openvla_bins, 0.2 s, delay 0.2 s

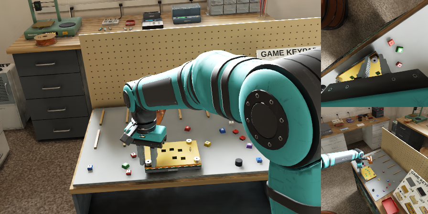R -37 163 1000, 6 87 49, -94 -11 31, 26. Base. Camera 1412, -6 -87 -49

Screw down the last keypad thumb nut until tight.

128 128 128 124 63 93 60 128 128 128
